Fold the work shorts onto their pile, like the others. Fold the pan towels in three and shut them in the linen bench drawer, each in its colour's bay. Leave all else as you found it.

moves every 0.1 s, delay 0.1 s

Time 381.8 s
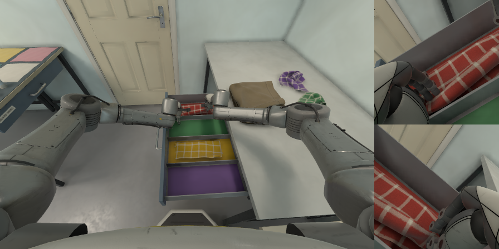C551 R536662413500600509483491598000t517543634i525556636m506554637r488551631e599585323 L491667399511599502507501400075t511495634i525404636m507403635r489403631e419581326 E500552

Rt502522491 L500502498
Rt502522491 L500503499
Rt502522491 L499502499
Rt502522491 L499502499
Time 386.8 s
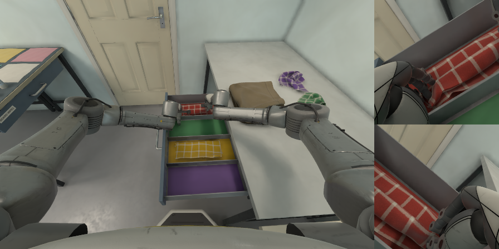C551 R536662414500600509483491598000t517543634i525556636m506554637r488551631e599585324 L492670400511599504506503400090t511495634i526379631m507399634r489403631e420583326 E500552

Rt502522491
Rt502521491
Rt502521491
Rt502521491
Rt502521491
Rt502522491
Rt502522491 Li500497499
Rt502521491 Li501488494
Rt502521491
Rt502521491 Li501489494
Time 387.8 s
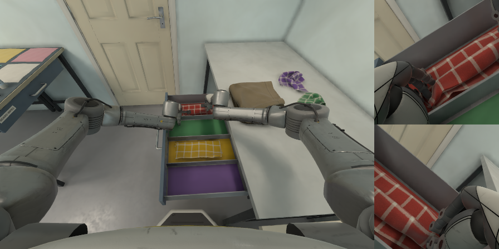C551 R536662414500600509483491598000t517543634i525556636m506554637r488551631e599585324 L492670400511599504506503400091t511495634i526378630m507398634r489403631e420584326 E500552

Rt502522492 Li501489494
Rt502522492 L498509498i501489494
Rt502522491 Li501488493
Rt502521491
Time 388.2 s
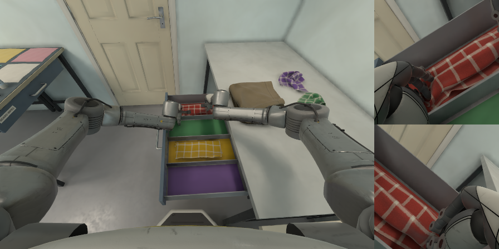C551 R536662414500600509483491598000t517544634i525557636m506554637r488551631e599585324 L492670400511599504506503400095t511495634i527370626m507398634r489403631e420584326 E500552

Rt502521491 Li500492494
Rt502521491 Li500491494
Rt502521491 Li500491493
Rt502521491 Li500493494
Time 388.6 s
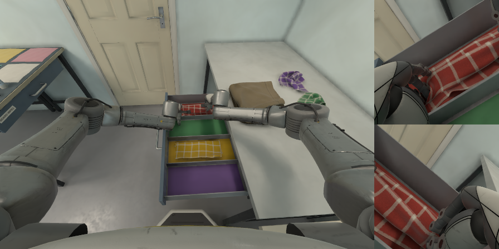C551 R536662414500600509483491598000t517544634i525557636m506554637r488551631e599585324 L492670400511599504506503400101t511495634i529359619m507398634r489403631e420584326 E500552

Rt502521491
Rt502521491 Li499495496
Rt502521491
Rt502521491
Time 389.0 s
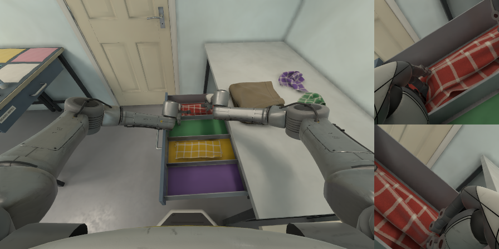C551 R536662414500600509483491598000t517544634i525556636m506554637r488551631e599585324 L492670400511599504506503400100t511495634i529359619m507398634r489403631e420584326 E500552

Rt502521491 Li499496496
Rt502521492 Li499496496
Rt502521492 Li499496496
Rt502521491 Li499495496
Rt502521491
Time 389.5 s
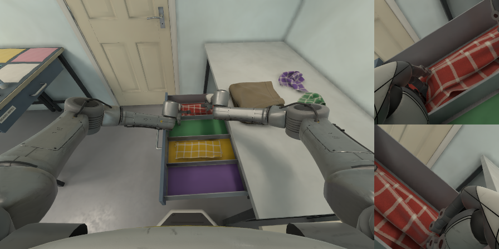C551 R536662414500600509483491598000t517544634i525557636m506554637r488551631e599585324 L492670400511599504506503400100t511495634i529359619m507398634r489403631e420584326 E500552

Rt502521491
Rt502521491 Li499496496
Rt502521491
Rt502521491 Li499496496
Rt502521492 Li499495496
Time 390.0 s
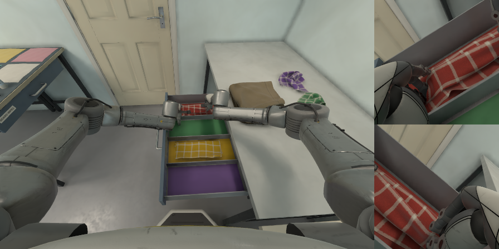C551 R536662414500600509483491598000t517544634i525556636m506554637r488551631e599585324 L492670400511599504506503400100t511495634i529359619m507398634r489403631e420584326 E500552

Rt502521492
Rt502521491
Rt502521491 Li499496496
Rt502521491 Li499496496
Rt502521491
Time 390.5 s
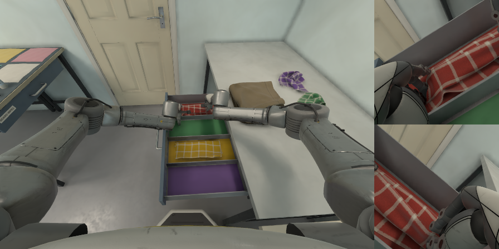C551 R536662414500600509483491598000t517544634i525556636m506554637r488551631e599585324 L492670400511599504506503400101t511495634i529358618m507398634r489403631e420584326 E500552

Rt502521491 Li499495496
Rt502521492
Rt502521492
Rt502521491
Rt502521491 Li499496496
Rt502521491
Rt502521491
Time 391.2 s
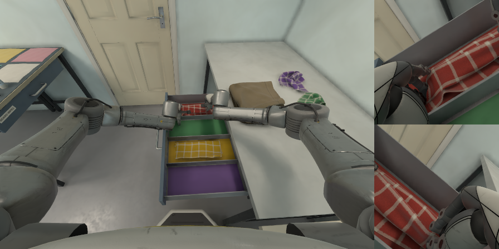C551 R536662414500600509483491598000t517544634i525556636m506554637r488551631e599585324 L492670400511599504506503400101t511495634i529358618m507398634r489403631e420584326 E500552

Rt502521491 Li499495496
Rt502521492
Rt502521492
Rt502521491 Lt500497500i498510507m500502501r500502500
Rt502521491 L498507498i496537518m500506501r500503500
Rt502521491 L498504498i496538516
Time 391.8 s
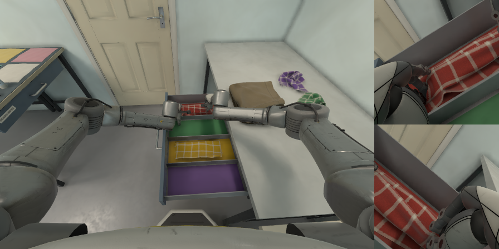C551 R536662414500600509483491598000t517544634i525557636m506554637r488551631e599585324 L492670400511599504506503400100t511495634i529360620m507398634r489403631e420584326 E500552

R500499499t502521491 L499499498i498526507m499506501
R499497499t502521491 L499494497i499512500m499505501
R499496498t502521491 L499488498i499509500m500503501
R500495498t502521491 L499483499i499505500e498487504
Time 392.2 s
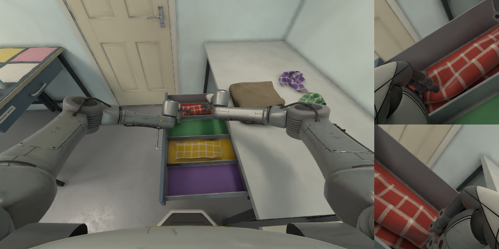C551 R536662413500600509483492598000t517543634i525556636m506554637r488551631e599585323 L491669399511599502507502400075t512492634i525398635m506405635r489406631e420582325 E500552

R500494498t502521492 L500482499499500499500i500505500e498486504
R500493498t502521492 L500482499500499498500i499500500r500501500e497489503
R500492498t502521491 L500482498500499498500t500494500i500503501m500502500r500504500
R500490498500500501500t502521491 L500482497499499498500t500499500i500503500m500499500r499500500
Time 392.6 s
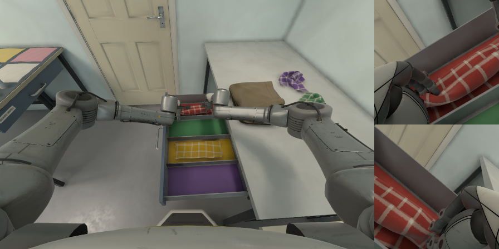C551 R536660413500600509483491598000t517544634i525556636m506554637r488551631e601583323 L491661399513599502508501400071t512492634i525403636m506407635r489406631e416576326 E500552

R500488497t502521491 L500482497499499497500t500496500i500504500m500502500r500502500
R500487496t502521491 L500482497500499497500t500503500m500499500r500498500
R500486496t502521491 L501483498500499498500i500500499
R501485496t502521491 L501483498500499498500
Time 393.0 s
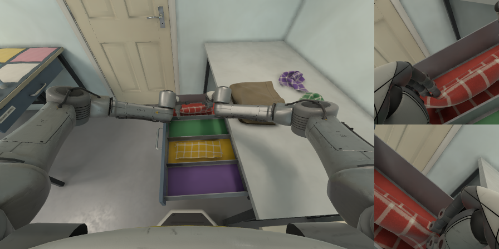C551 R536656412499600509483491598000t517543634i525556636m506554637r488551631e603582323 L492654398516599502509500400066t512489634i525407636m506408636r489408631e414574326 E500552

R501485496t502521492 L501483498500499497500i500499500
R501486496500500501500t502521492 L501483497500499497500e497490502
R501486496t502521491 L501483497499498496500
R500487496499501501500t502521491 L500482498499497494500
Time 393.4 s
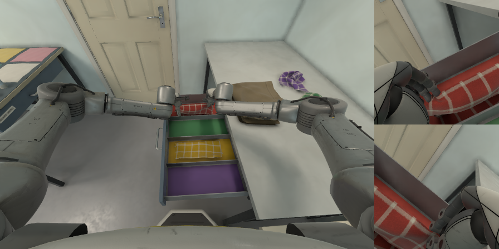C551 R537649411498600509483491598000t517544634i525556636m506554637r488551631e607577323 L493646397521598502511500401069t512492634i525406635m506407635r489406631e411569326 E500552

R500487496499501501500t502521491 L499483498500497493500
R500487496500500502500t502521491e504491501 L499483497500496492500
R501487496500500502500t502521492 L500483496499496492500
R501487496t502521492 L501483497499496492500
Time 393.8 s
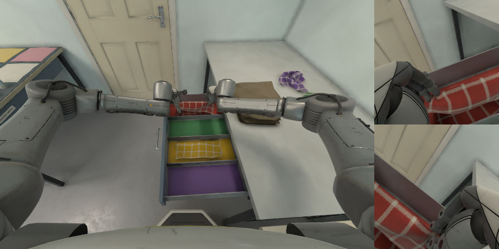C551 R537644410496600508484491598000t517543634i525556636m506554637r488551631e608575323 L493640397529596503515498401069t512492634i525406635m506407635r489406631e407568325 E500552

R501488497499500501500t502521491 L500483497500497492500
R500488497499500502500t502521491 L500483497500497492500
R500487497500501502500t502521491 L500483497500496492500
R501487496t502521491 L500484498499496492500
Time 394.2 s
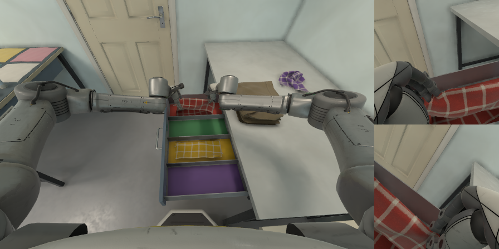C551 R537640409494600507484492598000t517544634i525556636m506554637r488551631e611572323 L494632396540591504520496402069t512492634i525406635m506407635r489406631e403568323 E500552

R501488496500500501500t502521491 L501484498499496491500e494499497
R501489497500500502500t502521491 L500484497500496491500e494499497
R500489497t502521492 L500484497500496491500
R501489497499501501500t502521492 L501485497500496491500
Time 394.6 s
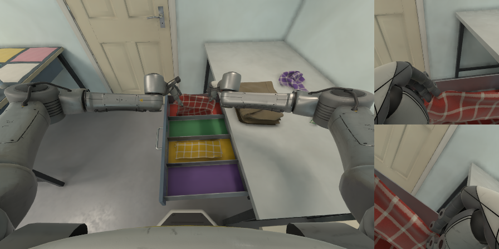C551 R538635408492599508486491599000t517543634i525556636m506554637r488551631e613569322 L494625395551586507526492404069t512492634i525406635m506407635r489406631e399567321 E500552

R501488497499501502500t502521491 L501485497500496491500
R501489497t502521491 L500486497500496492500
R501489497500500502500t502521491 L500486497499496492500
R500490497t502521491 L501486496499496491500
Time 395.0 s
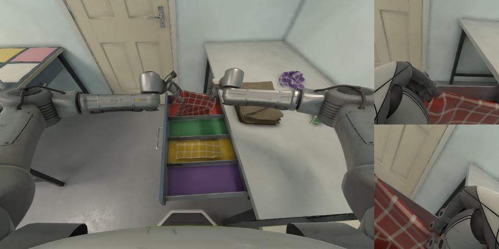C551 R538630407489599507487491599000t517543634i525556636m506554637r488551631e615567321 L495619395562578510531488406069t512492634i525406635m506407635r489406631e395569318 E500552

R501490497500500501500t502521492 L500486496500496491500
R501489497500501502500t502521492 L500486497500496491500
R501490497t502521491 L500487498500497492500
R501492497500500501500t502521491 L499489498500497493500
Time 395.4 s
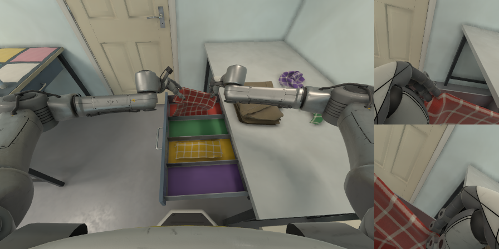C551 R538626406486599507488491599000t517544634i525556636m506554637r488551631e617565321 L496612394571569514534483408069t512492634i525406636m506407635r489406631e393572315 E500552

R500494498500500501500t502521491 L499492498500497494500
R500496498t502521491 L500493499500498496500
Rt502521492 L500496499
R501499499t502521492
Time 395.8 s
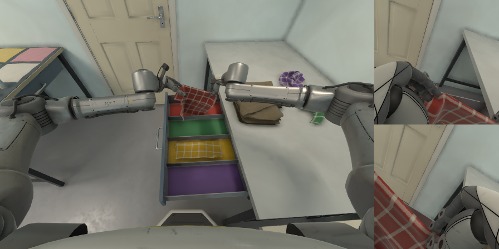C551 R538624405485599507488491599000t517544634i525556636m506554637r488551631e618564320 L496609394575564515535480409069t512492634i525407636m506407635r489406631e392574314 E500552

R501499499t502521491
Rt502521491
Rt502521491
Rt502521491
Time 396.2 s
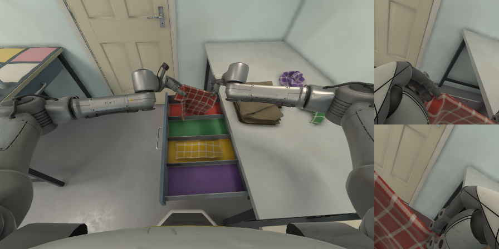C551 R538624405485599507488491599000t517544634i525556636m506554637r488551631e618564320 L496609394575564515535480409069t512492634i525407636m506407635r489406631e392574314 E500552

Rt502521491
Rt502521492
Rt502521492
Rt502521491 Li499499499
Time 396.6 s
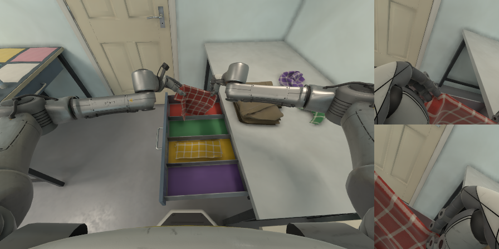C551 R538624405485599507488491599000t517543634i525556636m506554637r488551631e618564320 L496609394575564515535480409069t512492634i525407636m506407635r489406631e392574314 E500552

Rt502521491
Rt502521491
Rt502521491
Rt502521492
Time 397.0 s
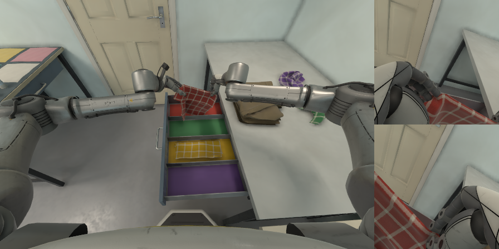C551 R538623405485599507488491599000t517544634i525556636m506554637r488551631e618564320 L496609394575564515535480409069t512492634i524407635m506407635r489406631e392574314 E500552

Rt502521492
Rt502521491
Rt502521491 L498498499e500497501
Rt502521491 L497498499i500498501e499498500
Rt502521491 L495498499e498498499
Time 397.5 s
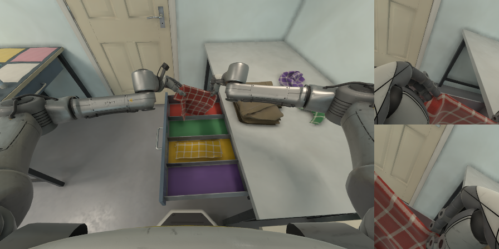C551 R538623405485599507488491599000t517544634i525556636m506554637r488551631e618564320 L496609394575564515535480409069t512492634i524407635m506407635r489406631e392573314 E500552

Rt502521492 L494498499e496498498
Rt502521492 L493497499i500499500
Rt502521492 L492497499
Rt502521491 L492496499i500498499
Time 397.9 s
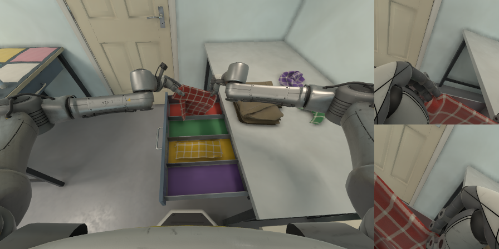C551 R538623405485599507488491599000t517544634i525557636m506554637r488551631e618564320 L495609394575564515535480408069t512492634i525407636m506406635r489406631e390572314 E500552

Rt502521491 L492496499
Rt502521491 L492496500
Rt502521492 L492496500i500496499
Rt502521492 L492496500
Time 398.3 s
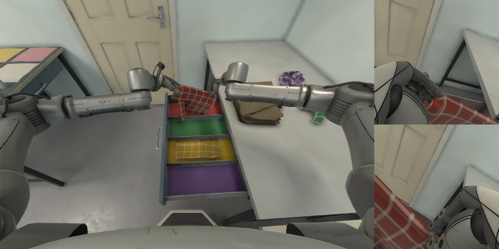C551 R537623405485599507488491599000t517544634i525557636m506554637r488551631e618564321 L493608393576564514534480408068t512492634i525408636m506406635r489406631e389571313 E500552

Rt502521492 Li499495499
Rt502521491 L494497500i499494499
Rt502521491 Li498494499
Rt502521491 Li498494499
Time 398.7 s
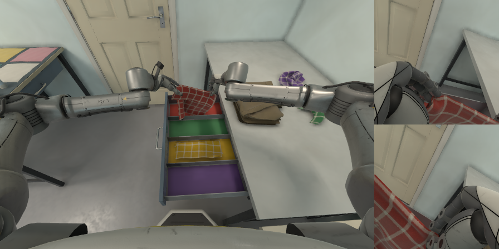C551 R537623405485599507488491599000t517544634i525557637m506554637r488551631e617564321 L492608393576564514534480408068t512492634i526408635m506406635r489406631e388571312 E500552

Rt502521492 L494497501i498494499
Rt502521492
Rt502521492 Li498494499
Rt502521492
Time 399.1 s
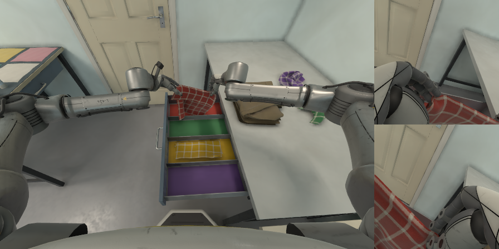C551 R537623405485599507488491599000t517544634i525557637m506554637r488551631e617564321 L492608393576564514534480408069t512492634i525407635m506406635r489406631e388571312 E500552

Rt502521491
Rt502521491
Rt502521492 Li499494499
Rt502521492
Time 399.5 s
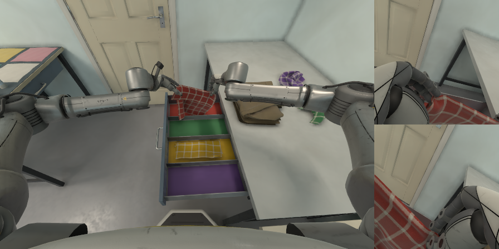C551 R537623405485599507488491599000t517544634i525557637m506554637r488551631e617564321 L492608393576564514534480408069t512492634i525407635m506406635r489406631e388571312 E500552

Rt502521492
Rt502521491 Li499493500
Rt502521491
Rt502521491 Li499494499
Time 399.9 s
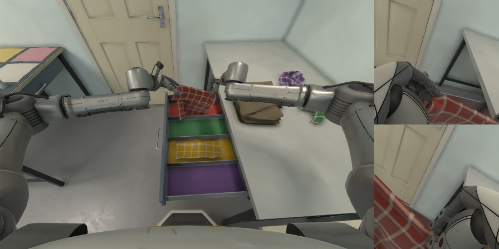C551 R537623405485599507488491599000t518544634i525558637m506554637r488551631e617564321 L492608393576564514534480408070t512492634i525406635m506406635r489406631e388571312 E500552

Rt502521491 L494497500
Rt502521492 L493497500
Rt502521492 L492496500
Rt502521492 L491496500
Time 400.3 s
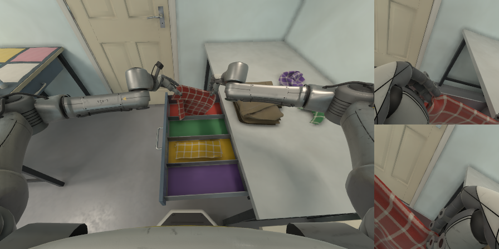C551 R537623405485599507488491599000t518544634i525558637m506554637r488551631e617564321 L492608393576564514534480408069t512492634i525406636m506406636r489406631e388570312 E500552

Rt502520491 L489495500i498494499
Rt502520491 L488495501
Rt502520491 L487495501
Rt502521492 L494496498i501503501
